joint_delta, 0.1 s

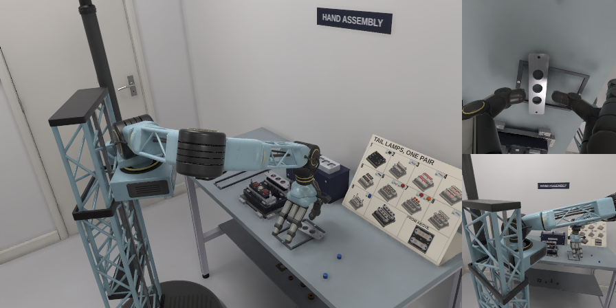R joints 63 75 69 116 -85 65 -169, 627 -125 41, 0 0 -100, -78 -62 0, 45, tips 0 -36 158, 30 125 157, 0 33 160, -30 125 157. Torso joints 603. Base. Camera 405 -1268 936, -1 89 -46, 99 -4 -10

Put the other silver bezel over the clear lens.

R492507486500487490510501t500500500i500499501m500500500r500500499 B500500500
